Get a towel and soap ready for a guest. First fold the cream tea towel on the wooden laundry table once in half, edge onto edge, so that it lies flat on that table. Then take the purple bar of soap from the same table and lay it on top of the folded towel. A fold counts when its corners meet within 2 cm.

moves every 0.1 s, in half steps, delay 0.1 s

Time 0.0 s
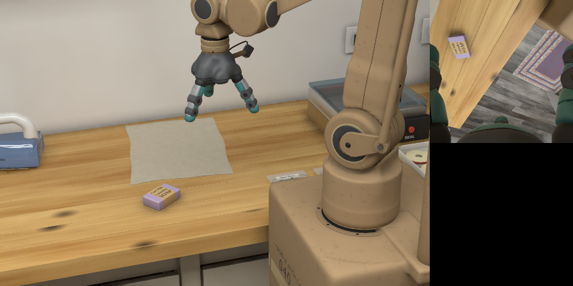C526 R493653608500600500525500403133t500420620i570540620m430540620e572558548

hold
R491508516t500504500i497498500m503498500
R474520539502502501500t500507500i494496500m506496500
R458532562504502500500t500510500i491495500m509495500
R449542578506502501500t500511499i491495499m509495499
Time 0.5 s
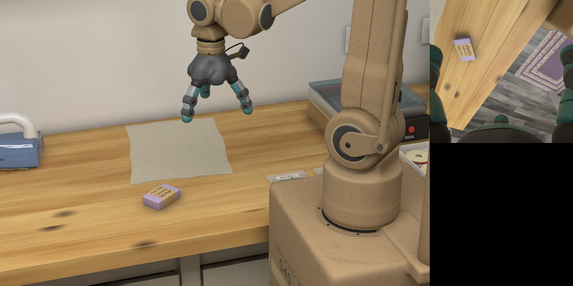C526 R490656613500600501524501403129t500425620i565538620m435538620e567557552

R446546586508502501500t500511499i491495499m509495499
R445546587508504501500t500511499i491495499m509495499
R443544587507504503500t500511500i491495500m509495500
R443546587506502502500t500511500i490494500m510494500
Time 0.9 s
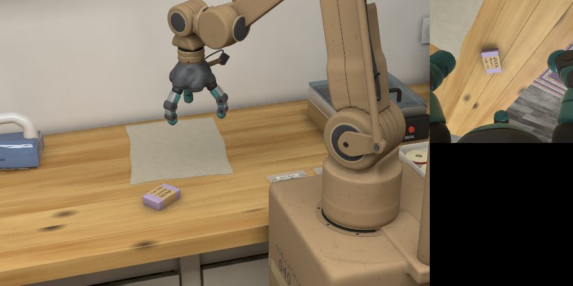C526 R478666632499600506522506403105t500438619i554531619m446531619e549559567

R443546587506502501500t500512500i489494500m511494500
R442546588508504501500t500512500i490494500m510494500
R442546588508504501500t500512500i490494500m510494500
R443544587508504501500t500512500i490494500m510494500
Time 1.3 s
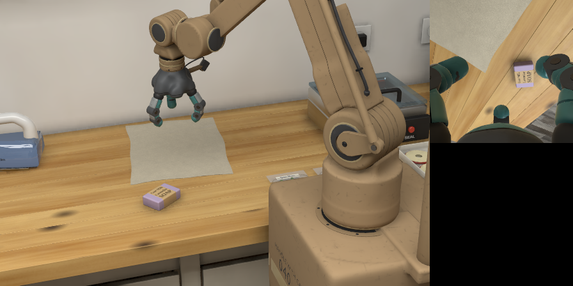C526 R465677651499600510520510402079t500451619i544525620m456525620e533567583

R443544587507502503500t500512500i490494500m510494500
R443546587507502503500t500503500i494496500m506496500
R445546587507504503500t500505499i492495498m508495498
R442544588508504501500t500501500i499499500m501499500
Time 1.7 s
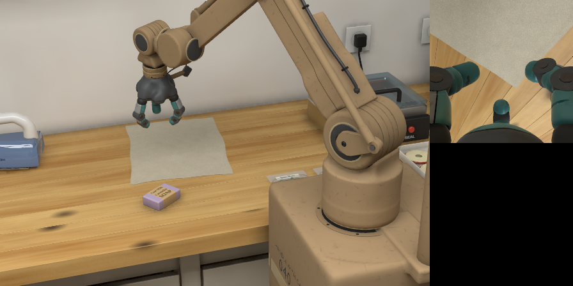C526 R453687670498599514518514403058t500462619i534520620m466520620e520579597

R444544585508502501500t500504500i497498500m503498500
R446546579507502503500t500504499i495497498m505497498
R460550563507502503500t500511496i485491493m515491493
R474558539t500501500i499499500m501499500
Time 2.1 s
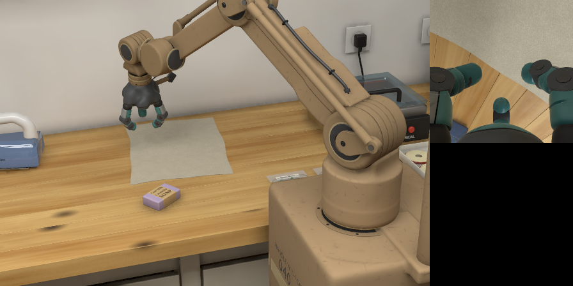C526 R441698688497598519515519403048t500466619i530517619m470517619e510596609

R488556517t500504499i496497499m504497499
R496546505t500495502i506504503m494504503
R500528500
R501510498
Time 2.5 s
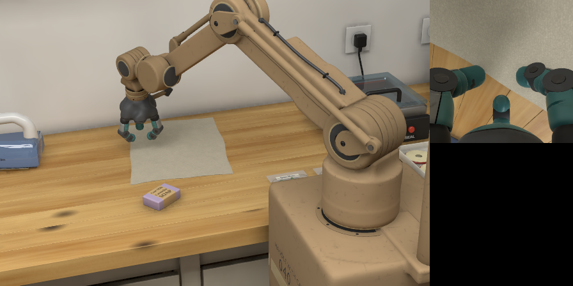C526 R439709692497598520515521403041t500468618i527515618m473515618e506607613

Rt500498501
Ri501501501m499501501
hold
R500500500
hold
R502504501500502500500
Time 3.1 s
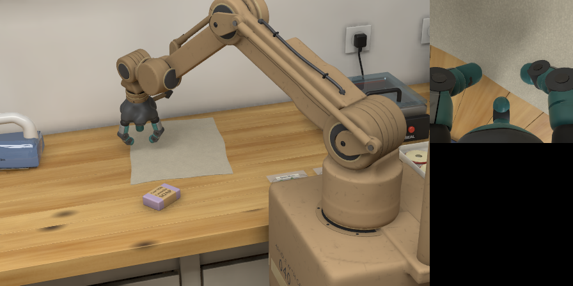C526 R439710692497598520515521403049t500465620i530517620m470517620e506608614

R502508501
R500510500
R500512500
R500512500
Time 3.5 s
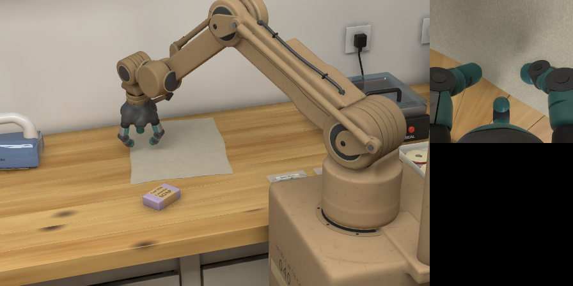C526 R439711692497598521514521403049t500465620i530517620m470517620e505609614

R500510500
R501510498
R501510498
R500510500
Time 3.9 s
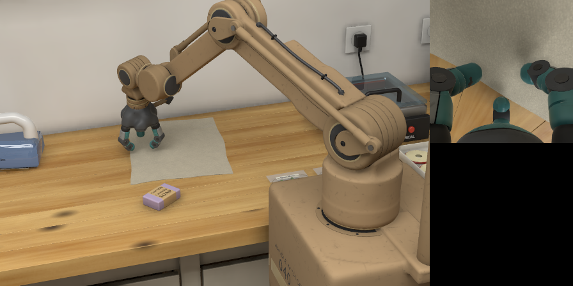C526 R439714692497598521514521403049t500465620i530517620m470517620e505610615

R500510500
R500510500
R500510500
R500510500
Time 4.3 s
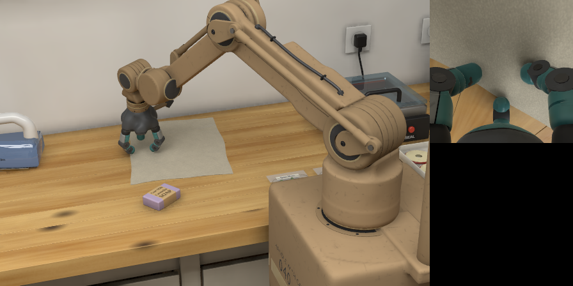C526 R439717692497598521514521403049t500465620i530517620m470517620e504612615

R502510501
R500498500
hold
R500500500
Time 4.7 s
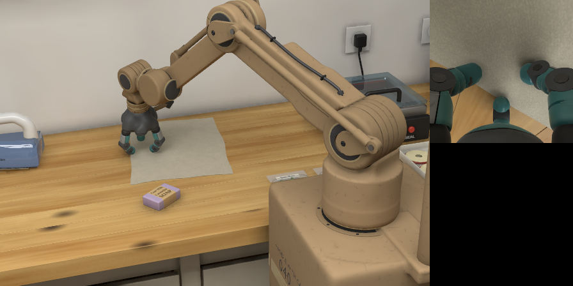C526 R439717692497598520514520403048t500465620i530517619m470517619e504612615

hold
hold
hold
R503500499t500503500i497499500m502499500
R505502498t500505500i496498500m504498500
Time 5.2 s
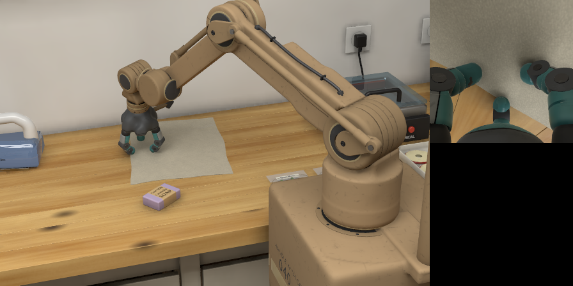C526 R439717692497598520514521403048t500465620i530517620m470517619e504612615

R507502499t500505500i496498500
R507502499t500505500i496498500m504498500
R505502498t500505500i496498500m504498500
R505502498t500505500i496498500
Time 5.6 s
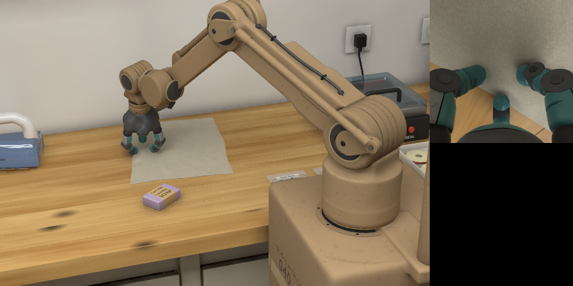C526 R440717691497598520514521403038t500471620i525515619m474515619e505611615

R507504499t500505500i496498500m503498500
R507504499t500505500i496498501m503498501
R507504499t500505500i497498501m503498501
R507504499t500505500i497498501m503498501
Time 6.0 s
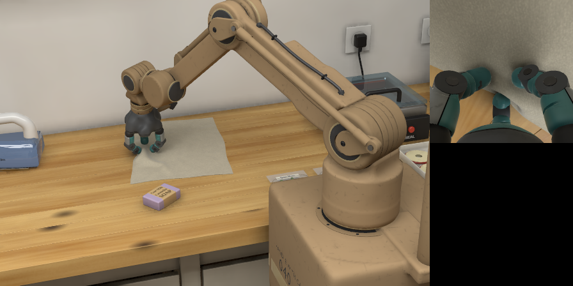C526 R442717691497598520514521403027t500476620i520512619m479512619e505611615

R507506499t500506500i495497504m504498502
R507506499t500506500i496497503m504497504
R507506499t500506500i496498502m505497503
R507510499t500506500m505497501
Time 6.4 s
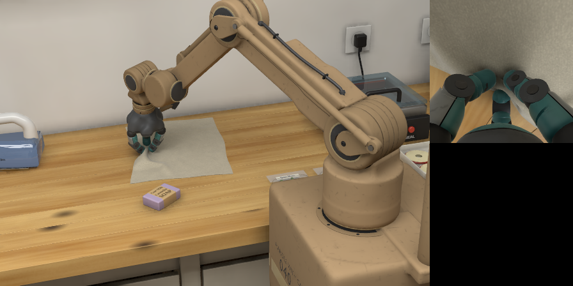C526 R443717690497598520514521403014t500482620i512507621m483510621e506609615

R509510499500500500500t500506499i499499499
R507506499t500506499
Rt500505498
R502506501t500504498
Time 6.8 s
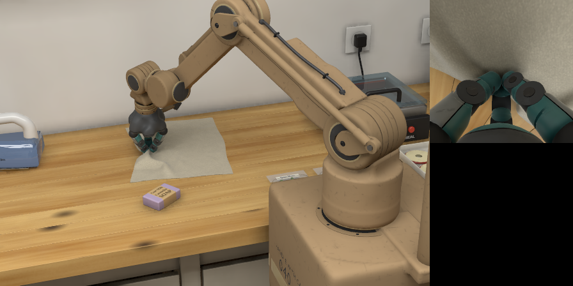C526 R444717690496598520514520403003t500489620i511506620m489506621e506608615

Rt500504498
R502504501m499500500
Ri504502502
Rm496502502
hold
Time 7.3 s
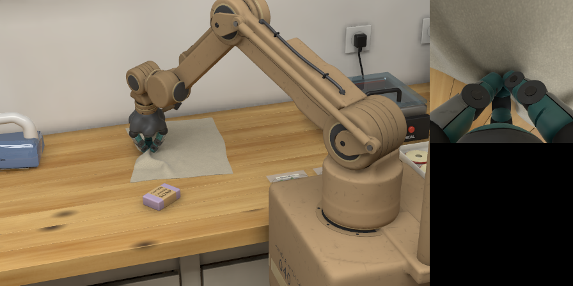C526 R444717690496598520514520403003t500490619i511506620m489506621e507608615

Ri504502502
R500506500
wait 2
R500506500501498498500i499499499m501499499
Rt500509494i489494492m511493492
Rt500516488i480489482m520488482
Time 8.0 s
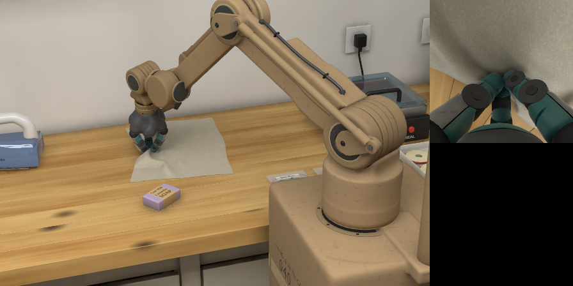C526 R444717690497598520515521403003t500491619i512507620m489506621e506608615

R501504503t500518485i479488479m522487478
hold
Rt500517485i478487479m522487478
R500502500t500517486
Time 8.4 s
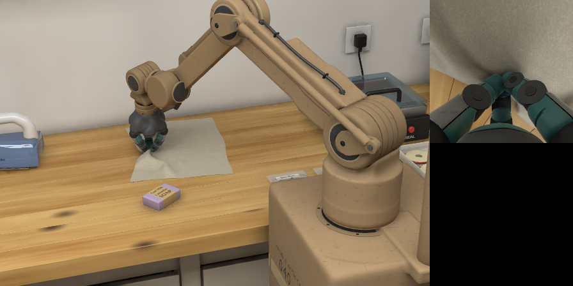C526 R445717690497598520515521403000t500493617i510506619m490506620e506608615

hold
hold
Rt500519484i477487477m524486476
R502492501t500520482i476486474m525485473
R508476501
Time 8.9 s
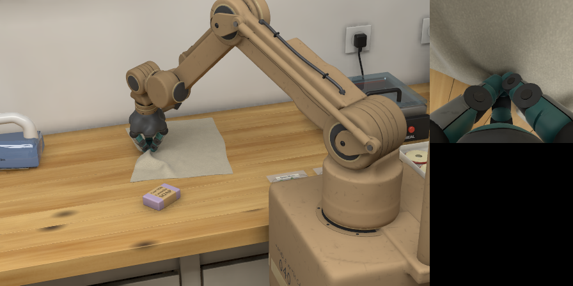C526 R445717690497598521515521403000t500494617i509505620m490506620e506608615

R523458503
R541448505
R550444506
R549440508
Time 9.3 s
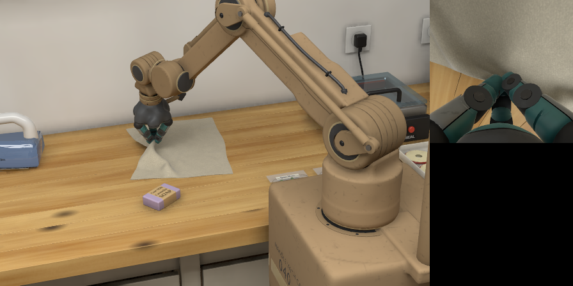C526 R450709690497598521515521403000t500494617i509505620m491505620e510601613

R551444509
R557460509
R561486511
R559520510
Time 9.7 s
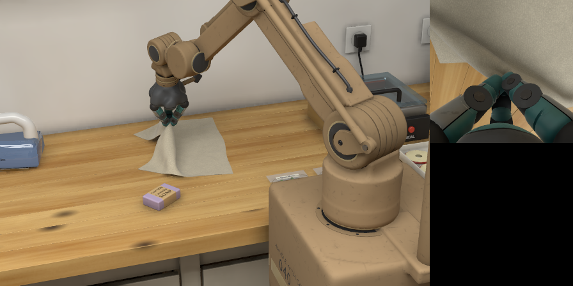C526 R459699692497598521515521403000t500494617i509505620m491505620e518591611

R545546506
R526562505
R511562500
R506552501
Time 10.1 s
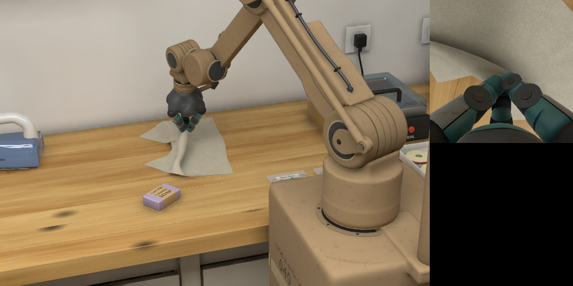C526 R471707694497598521515521403000t500494617i509505620m491505620e521593615

R504534500
R502514501
hold
hold
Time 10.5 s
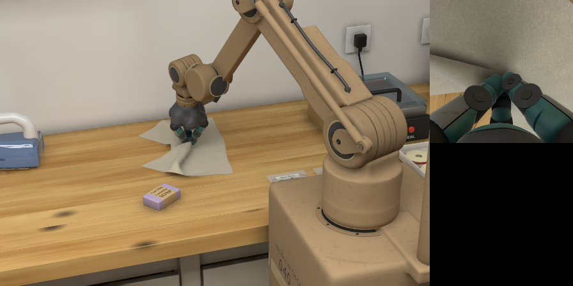C526 R472715694497598521515521403000t500494617i509505620m491505620e519598617

R501500498
hold
hold
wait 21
R510492502
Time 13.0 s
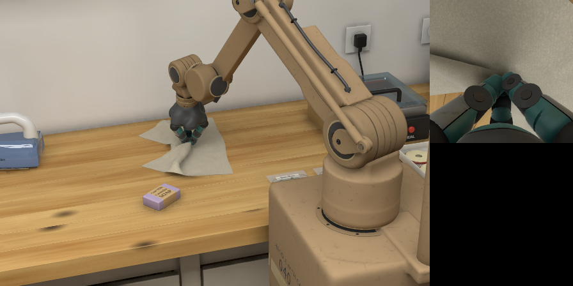C526 R472715694497598521515521403000t500494617i509505620m491505620e519598617

R520488504
R524496504
R521506502
R513506501
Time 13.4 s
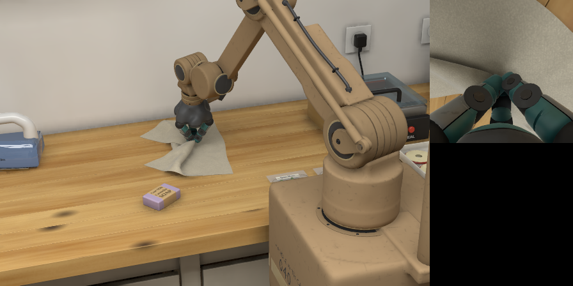C526 R476714695497598521515521403000t500494617i509505620m491505620e521596617

hold
hold
hold
Rt500516485i479488478m521488478
R502500501t500503496i493496492m507496492
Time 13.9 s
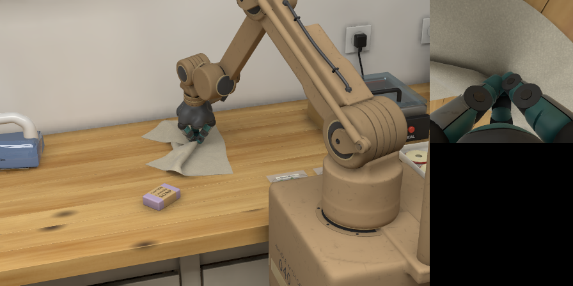C526 R477714695497598521515521403000t500494617i509505620m491505620e521596618

Rt500486501i511506499m489506499
R502500501t500470502i523513501m477513501
R504498500i525515500m475514500
R506498501t500478502i520512501m480512501
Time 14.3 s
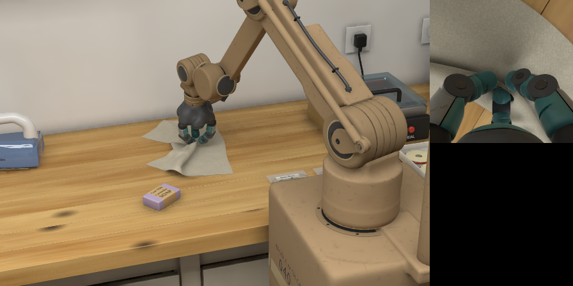C526 R477714695497598521515521403023t500477619i519511619m481511619e521597618

R508500501t500490500i511506500m489506500
R513500501
R516498503i501501500m499501500
R519496502
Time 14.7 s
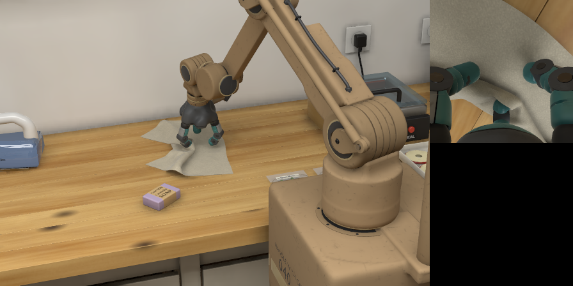C526 R479714695497598521515521403055t500462620i533519619m467519620e522596618

R517492501
R516488503
R514480504
R508468501
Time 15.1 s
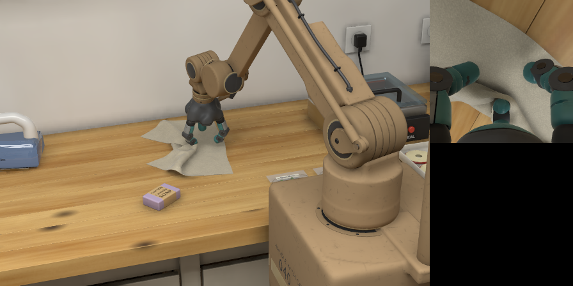C526 R483712696497598521515521403056t500462620i533519619m467519620e524594618

R502450501500502500500
R492436503499510502500
R476440509497542507500
R461452516492574514500
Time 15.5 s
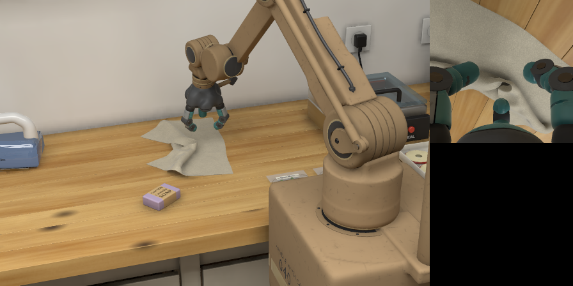C526 R482701696497598520508520402056t500462620i533519619m467519620e527589614

R450464520491590516500
R447472521492592514500
R447476521492592514500
R447478523490594513500
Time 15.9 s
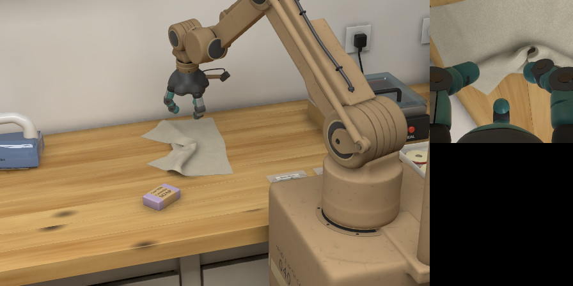C526 R472693701499599515444512418056t500462620i533519619m467519620e524590614

R447480521491596511500
R446482520492596509500
R446484520492594509500
R448486524492594508500
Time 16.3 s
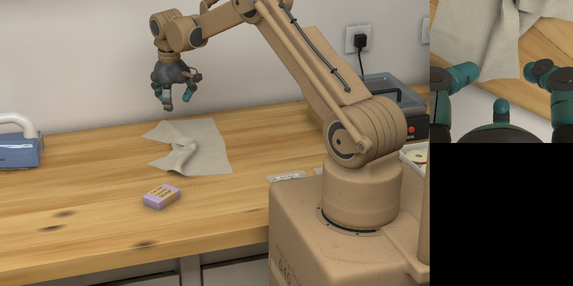C526 R460689705500600509403502476056t500462620i533519619m467519620e519598618

R449490522493594506500
R448492519493592506500
R453494517494584504500
R462498516495572502500
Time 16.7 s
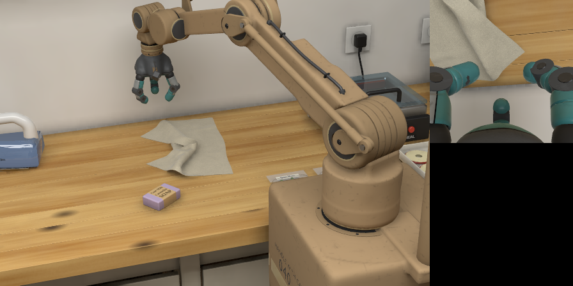C526 R448687710500600503410499544056t500462620i533519619m467519620e513611622

R470500513497556501500
R476502509497542501500
R487500505499524502500
hold
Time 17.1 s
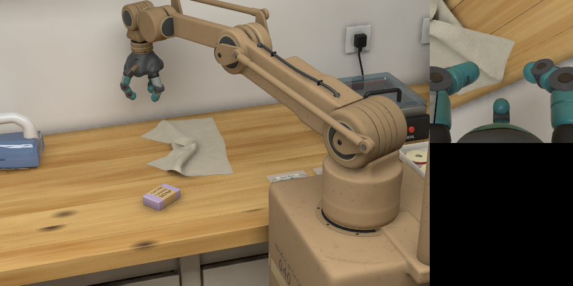C526 R442687713500600500434500575056t500462620i533519619m467519620e509629626

hold
hold
R500502500
R501508498
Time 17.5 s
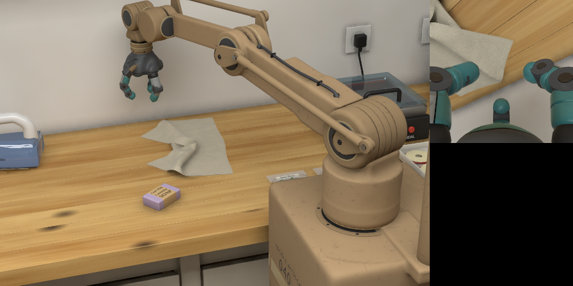C526 R442687713500600500435500576056t500462620i533519619m467519620e508630626

R501522498e500520500
R500538500e500544500
R500550500e499554502
R500550500e500550500
